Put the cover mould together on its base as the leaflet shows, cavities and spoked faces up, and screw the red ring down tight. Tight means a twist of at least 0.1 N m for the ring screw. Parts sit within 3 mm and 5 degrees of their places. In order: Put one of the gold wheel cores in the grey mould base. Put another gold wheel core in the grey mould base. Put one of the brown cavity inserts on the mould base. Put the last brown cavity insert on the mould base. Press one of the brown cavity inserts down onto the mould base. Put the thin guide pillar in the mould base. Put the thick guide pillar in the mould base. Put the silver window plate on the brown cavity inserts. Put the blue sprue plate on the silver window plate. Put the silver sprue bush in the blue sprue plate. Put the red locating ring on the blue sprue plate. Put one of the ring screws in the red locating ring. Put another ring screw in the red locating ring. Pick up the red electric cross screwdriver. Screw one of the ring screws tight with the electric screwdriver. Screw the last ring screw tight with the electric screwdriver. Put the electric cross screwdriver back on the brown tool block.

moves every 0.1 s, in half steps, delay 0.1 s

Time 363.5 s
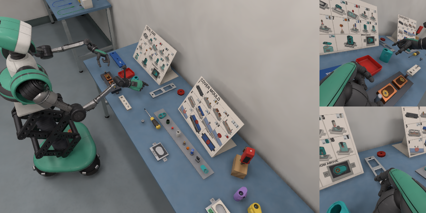C551 R466792536510578562599501483070t515488623i515603624m506544574r490540566l479539560e372776459 L392784584515561422402499480030t515484624i515422625m506457574r490460566l479461560e280766597

hold
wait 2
B504498500
B511494500
B520489500
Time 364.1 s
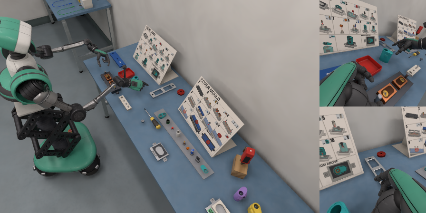C551 R467791536511578562599500483071t515488623i515603624m506544574r490540566l479539560e373776459 L392784584515561422402499480030t515484624i515422625m506457574r490460566l479461560e280766597

R508506499498500500500 B527484500
B533481499
R504502500 B536479499
B537479499
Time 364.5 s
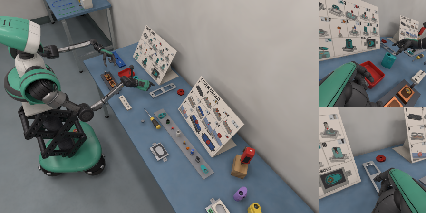C551 R481792536511578561598500483071t515488623i515603624m506544574r490540566l479539560e384776460 L406784584515561422402499480030t515484624i515422625m506457574r490460566l479461560e292766597

B536479500
B534481500
B530483500
B524487499
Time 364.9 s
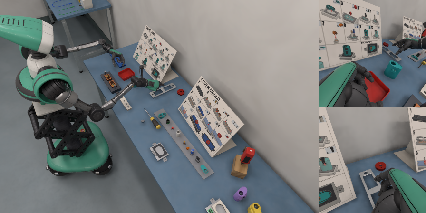C551 R497792537511578561598500483071t515488623i515603624m506544574r490540566l479539560e401776461 L423784585515561422402499480030t515484624i515422625m506457574r490460566l479461560e308766598

B515491500
B507496500
L494496499500500498500
L494496499
